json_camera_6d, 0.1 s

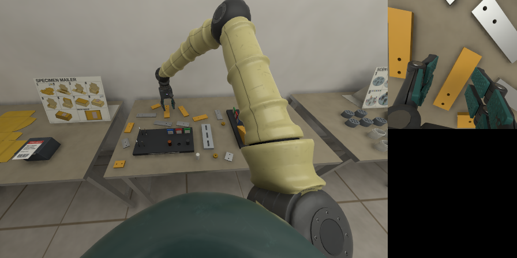R -185 -165 941, 1 69 72, -94 25 -23, 55. Base. Head -28 47. Camera 652, 0 -68 -73
{"arm": {"position": [-0.185, -0.165, 0.941], "rotation": [0.337, 0.679, -0.652, -0.941, 0.249, -0.227], "gripper": 0.055}, "base": [0.000, 0.000, 0.000], "head": [-0.488, 0.824]}

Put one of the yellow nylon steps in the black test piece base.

{"arm": {"position": [-0.208, -0.193, 0.982], "rotation": [0.211, 0.719, -0.662, -0.977, 0.154, -0.145], "gripper": 0.055}, "base": [0.000, 0.000, 0.000], "head": [-0.487, 0.824]}
